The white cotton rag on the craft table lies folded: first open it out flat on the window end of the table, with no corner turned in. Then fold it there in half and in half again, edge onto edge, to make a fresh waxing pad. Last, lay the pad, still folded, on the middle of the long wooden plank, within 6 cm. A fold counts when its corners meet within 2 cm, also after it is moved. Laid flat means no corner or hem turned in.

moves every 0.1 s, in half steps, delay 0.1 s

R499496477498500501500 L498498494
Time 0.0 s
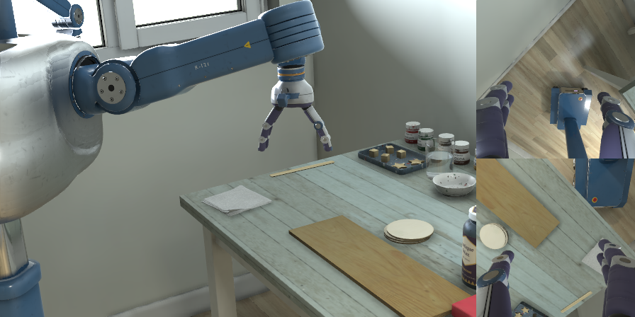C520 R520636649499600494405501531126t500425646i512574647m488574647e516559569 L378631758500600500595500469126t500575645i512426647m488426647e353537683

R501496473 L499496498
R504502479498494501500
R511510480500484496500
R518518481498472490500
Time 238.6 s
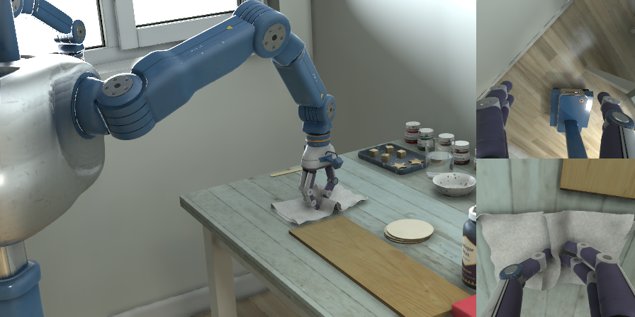C520 R535683676499600500419499442011t500489646i512521647m488512647e503566625 L378641758500600500595500469126t500575645i512426647m488426647e353548683

Rt500505500m500494500
Rt500505500m500494500
Rt500505500m500494500
Rt500502499i500499500m500497499
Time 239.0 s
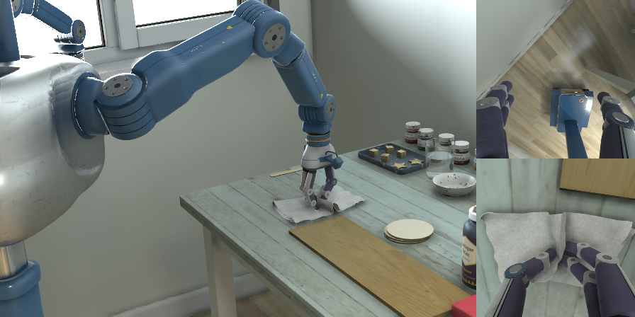C520 R535683676499600500419499442004t500493646i512521647m488508648e503566625 L378641758500600500595500469126t500575645i512426647m488426647e353548683

Rt500510495i500492498m500491496
Rt500518490i500486495m500485492
Rt500522487i500483494m500480490
hold
Ri500491497m500480491
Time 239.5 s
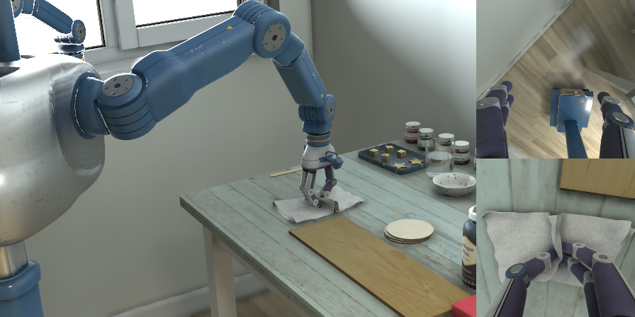C520 R535683676499600500419499442000t500496645i512512644m488508647e503566625 L378641758500600500595500469126t500575645i512426647m488426647e353548683

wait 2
R500498491
R500480489
R502458488
R502438488
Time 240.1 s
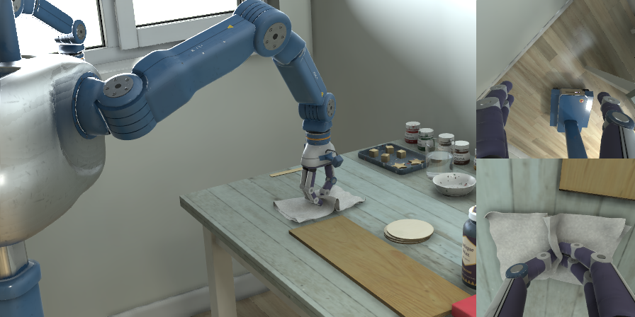C520 R535682676499600500419499442000t500496645i512511644m488508647e504565624 L378641758500600500595500469126t500575645i512426647m488426647e353548683

R500428489
R500428496
R503432503
R511438519
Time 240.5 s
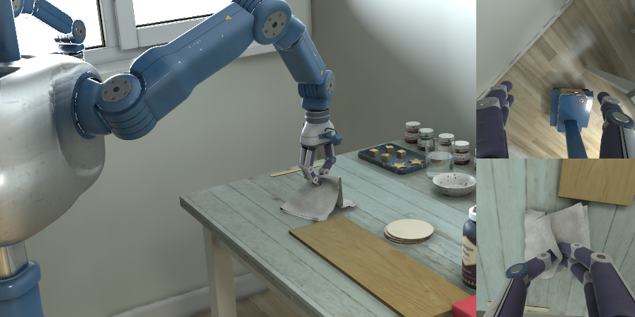C520 R536667677499600500419499442000t500496645i512511644m488508647e504557618 L378641758500600500595500469126t500575645i512426647m488426647e353548683

R517446534497502499500
R521458548499504498500
R523468558
R524474561502504499500
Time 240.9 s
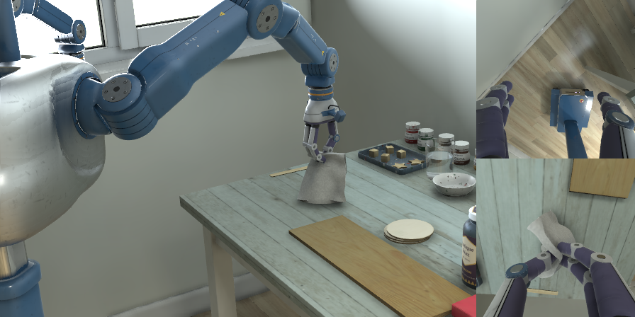C520 R540657686500600499418499443000t500496645i512511644m488508647e500556623 L378641758500600500595500469126t500575645i512426647m488426647e353548683

R522476560501504497500
R520476557506504493500
R515480550511504491500
R510482539514504487500
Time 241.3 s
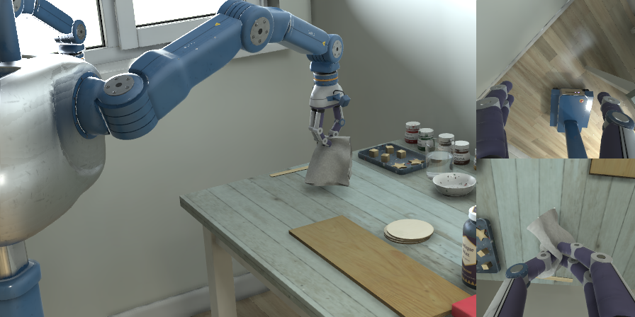C520 R545652702502600502417503445000t500496645i512511644m488508647e495565635 L378641758500600500595500469126t500575645i512426647m488426647e353548683

R507486527514502487500
R506488508511502491500
R499494494
hold
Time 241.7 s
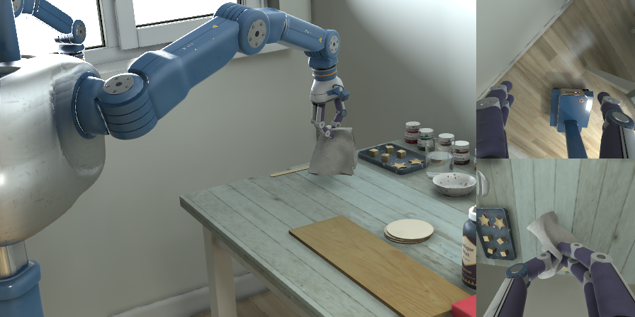C520 R548650709509599510417513446000t500496645i512511644m488508647e493567638 L378641758500600500595500469126t500575645i512426647m488426647e353548683

R495500485
hold
hold
hold
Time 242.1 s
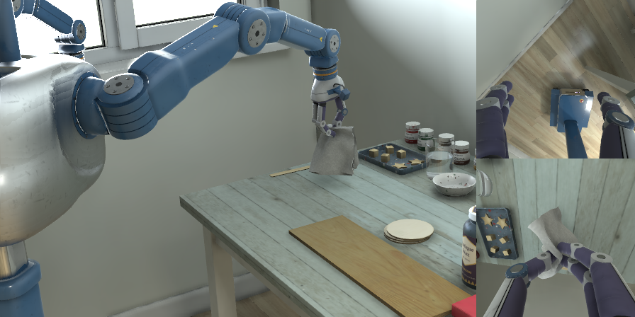C520 R548650710509599511417514447000t500496645i512511644m488508647e493567638 L378641758500600500595500469126t500575645i512426647m488426647e353548683

hold
R490502482
R488502481
R488504481
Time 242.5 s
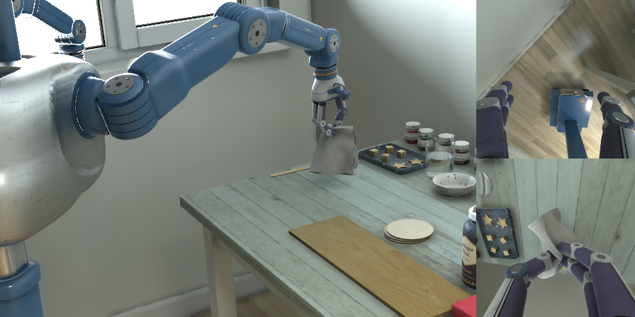C520 R548650710509599511417514447000t500496645i512511644m488508647e493567638 L378641758500600500595500469126t500575645i512426647m488426647e353548683

hold
hold
hold
hold
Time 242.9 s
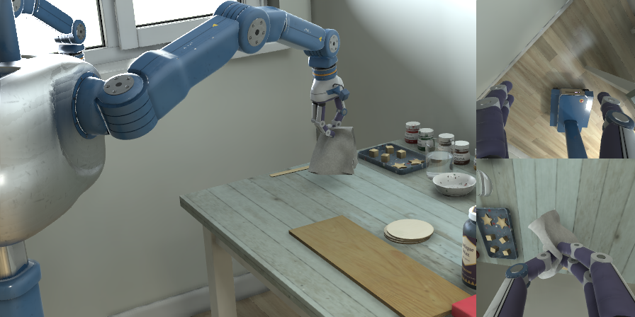C520 R548650709509599511417514447000t500496645i512511644m488508647e493566638 L378641758500600500595500469126t500575645i512426647m488426647e353548683

hold
hold
hold
hold
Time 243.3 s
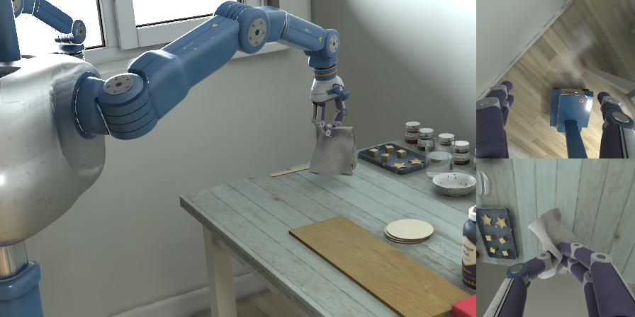C520 R548650709509599511417514447000t500496645i512511644m488508647e493566638 L378641758500600500595500469126t500575645i512426647m488426647e353548683

hold
R501518487501504497500
R507534491505508496500
R504544489504510498500
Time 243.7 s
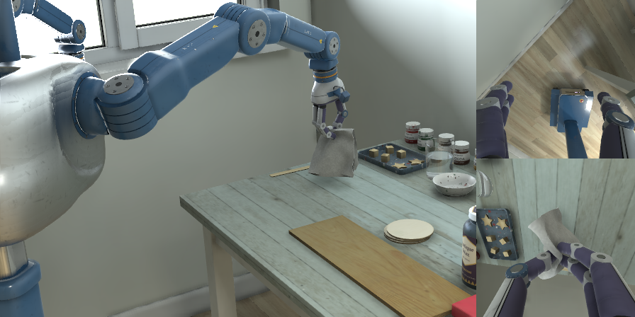C520 R548651710510599511416515447000t500496645i512511644m488508647e493567638 L378641758500600500595500469126t500575645i512426647m488426647e353548683

R494544485500512500500
R474532474494510507500
R454520465486510513500
R444512461483506516500
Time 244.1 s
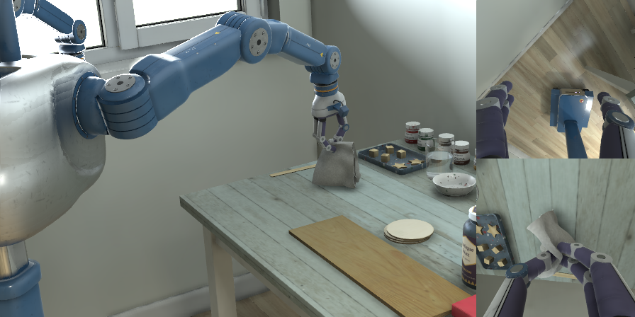C520 R548660710510599511413514454000t500496645i512510644m488508647e494572639 L378641758500600500595500469126t500575645i512426647m488426647e353548683

R439514459482502514500
R441512460489502509500
R441510460
R440510458
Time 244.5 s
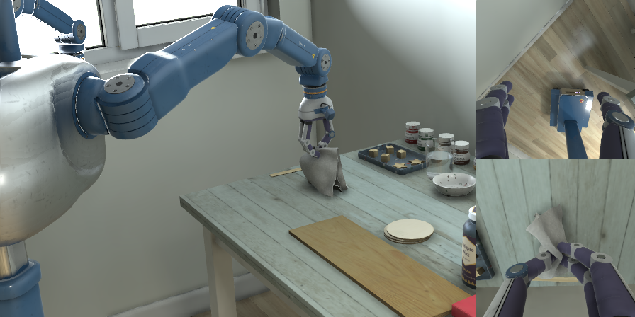C520 R538662705502600502411502455000t500496645i512510644m488508647e492568640 L378641758500600500595500469126t500575645i512426647m488426647e353548683

R446506462498500501500
R453502468
R460502474
R477500482
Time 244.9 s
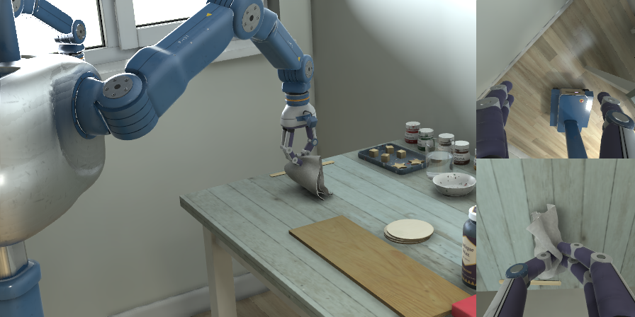C520 R525664698501600501411501455000t500496645i512510644m488508647e491558636 L378641758500600500595500469126t500575645i512426647m488426647e353548683

hold
hold
R501498493
hold
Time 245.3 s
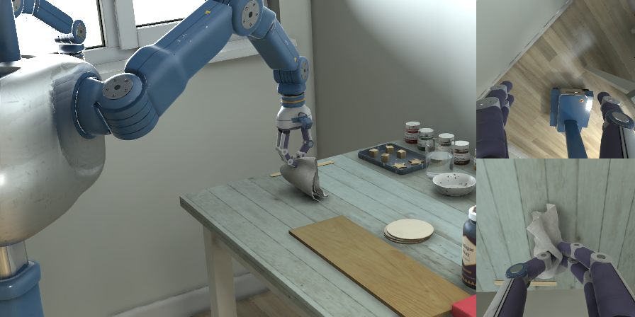C520 R523664697500600500411501455000t500496645i512510644m488508647e490556635 L378641758500600500595500469126t500575645i512426647m488426647e353548683

hold
R501496493
R502496495
hold
hold
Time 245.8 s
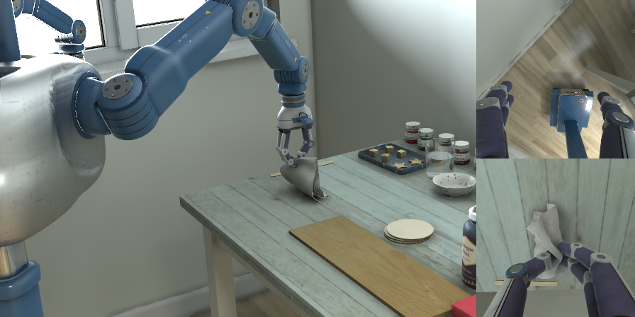C520 R524664697500600500411500455000t500496645i512510644m488508647e490556635 L378641758500600500595500469126t500575645i512426647m488426647e353548683

hold
R483504486
R465512476
R455522472
R450532470
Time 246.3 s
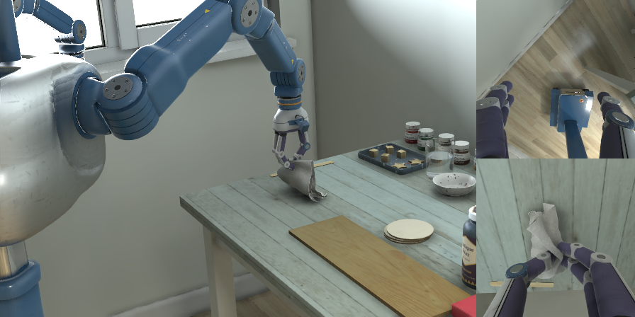C520 R520666696500600500411500455000t500496645i512510644m488508647e490555635 L378641758500600500595500469126t500575645i512426647m488426647e353548683

R449536468
R451536467
R457532471
R459528472
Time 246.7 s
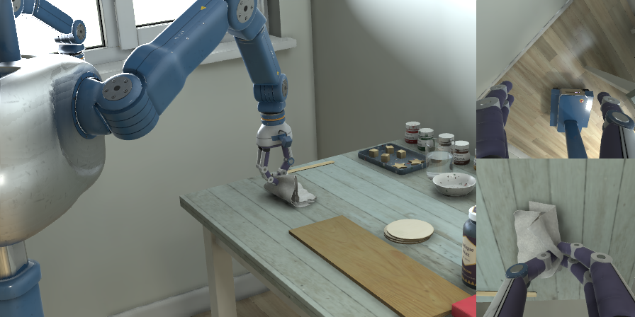C520 R509674690501600500411501455000t500496645i512510644m488508647e487553636 L378641758500600500595500469126t500575645i512426647m488426647e353548683

R462526473
R468522477
R469520479
R472516480
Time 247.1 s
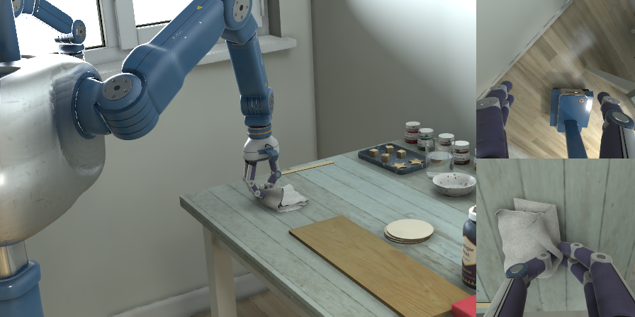C520 R501680686501600500411501455000t500496645i512510644m488508647e485553638 L378641758500600500595500469126t500575645i512426647m488426647e353548683

R484508483
R495502489
hold
hold
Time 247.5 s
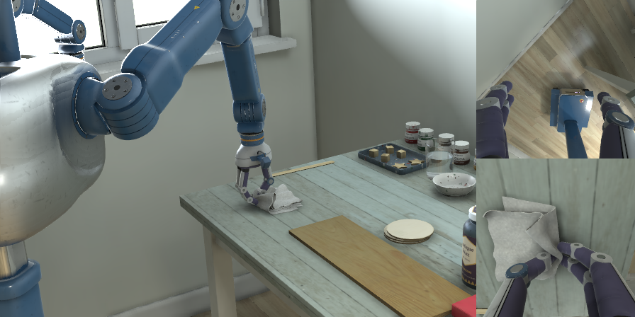C520 R497682684500600500411501455000t500496645i512510644m488508647e483553639 L378641758500600500595500469126t500575645i512426647m488426647e353548683

hold
R499490492502500495500
R495484489503500492500
R494484487504500489500
R494486487505500487500
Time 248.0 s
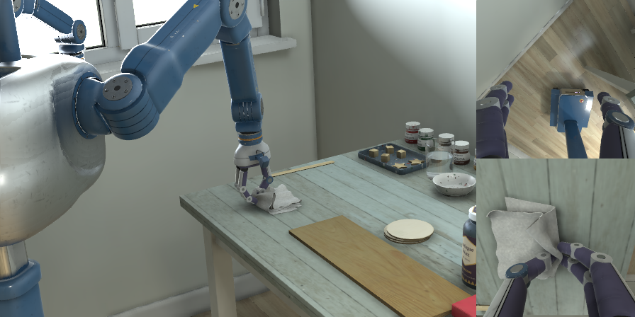C520 R496681684503600502411503455000t500496645i512510644m488508647e483551639 L378641758500600500595500469126t500575645i512426647m488426647e353548683

R494488487505500487500
R494490485505500487500
R493494483506502484500
R493496483508502483500
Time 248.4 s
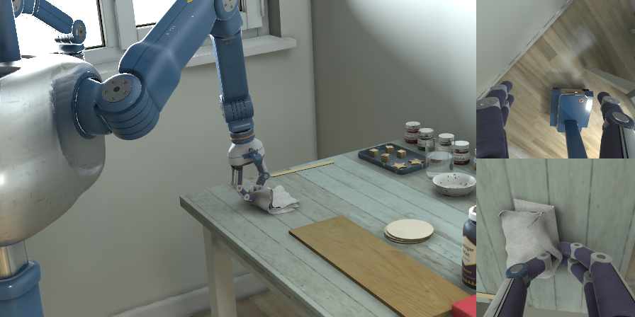C520 R495679683510599505412512455000t500496645i512510644m488508647e479548639 L378641758500600500595500469126t500575645i512426647m488426647e353548683

R493498483507500482500
R491500484507500482500
R489502485508500483500
R489502485510500483500
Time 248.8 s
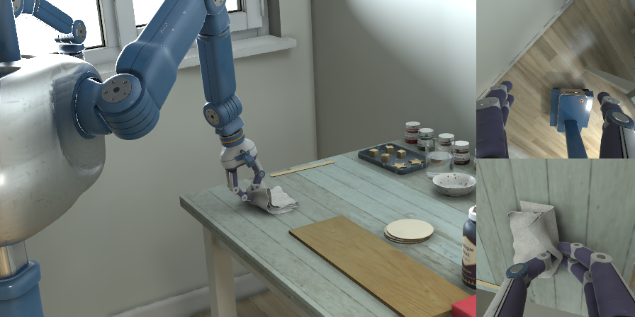C520 R494678682522597510414525456000t500496645i512510644m488508647e473546641 L378641758500600500595500469126t500575645i512426647m488426647e353548683

R488504483510502483500
R489506485510502483500
R490506487509500481500
R491504489510500483500
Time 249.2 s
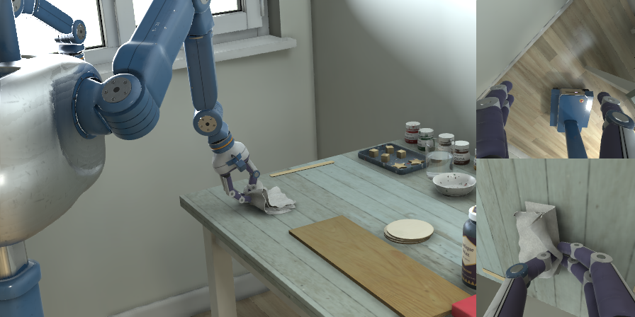C520 R492678681536592517418540459000t500496645i512510644m488508647e464546645 L378641758500600500595500469126t500575645i512426647m488426647e353548683

R491504489510500483500
R490506491509500485500
R491506493509500485500
R491506493509500485500
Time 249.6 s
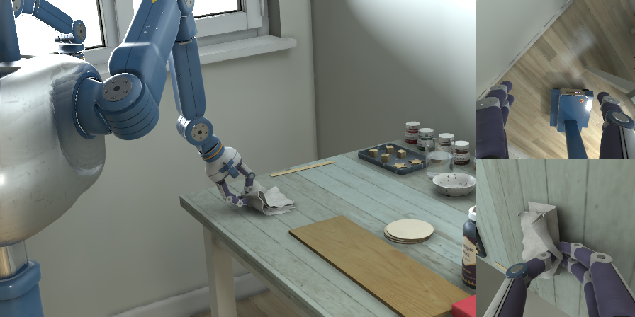C520 R490679681547585523424552461000t500496645i512510644m488508647e455549650 L378641758500600500595500469126t500575645i512426647m488426647e353548683

R490506491507500486500
R490506491506500489500
R492506491505500491500
R492506492505500491500
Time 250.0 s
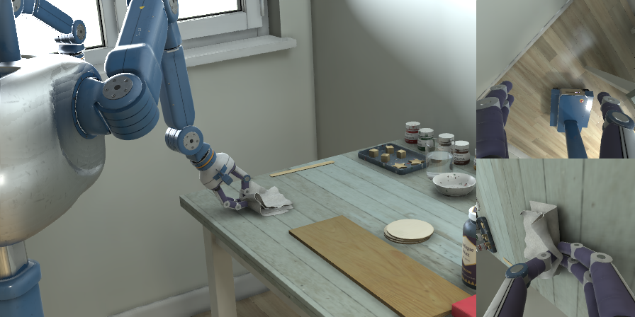C520 R489680680554580527429561464000t500496645i512511644m488508647e446553654 L378641758500600500595500469126t500575645i512426647m488426647e353548683

hold
R496500495
hold
hold
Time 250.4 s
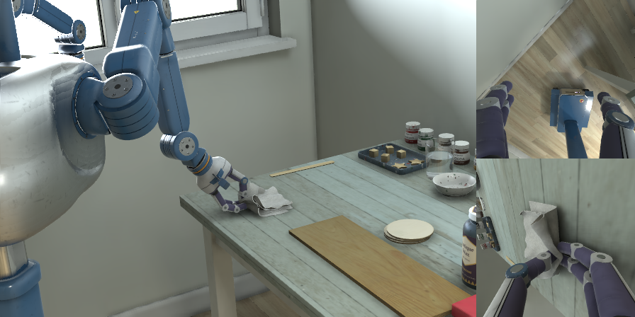C520 R488681680558576529432565466000t500496645i512511644m488508647e443556656 L378641758500600500595500469126t500575645i512426647m488426647e353548683

hold
hold
R506480499
R514462503
R519450505
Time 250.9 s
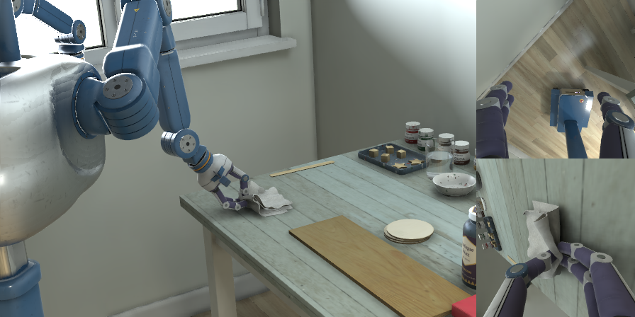C520 R489680680558576529432565466000t500496645i512511644m488508647e443554655 L378641758500600500595500469126t500575645i512426647m488426647e353548683

R523444507
R532440512
R539440514
R545440518
